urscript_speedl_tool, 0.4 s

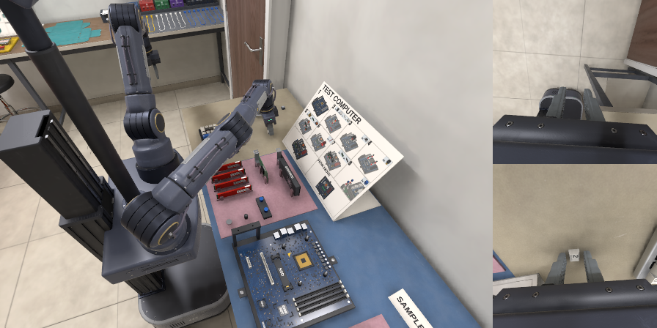R 91 755 890, 19 98 4, -19 0 98, 29. L -483 637 1178, 0 100 0, 96 0 29, 29. Base. Camera 770, -2 74 67, 100 2 0

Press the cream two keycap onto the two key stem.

speedl(in_tool([0.000, 0.000, 0.000, 0.00, 0.00, 0.00]), a=5) # right
rq_move(212) # right
speedl(in_tool([0.000, 0.000, 0.000, 0.00, 0.00, 0.00]), a=5) # left
rq_move(189) # left
set_base([0.000, 0.000, 0.000])
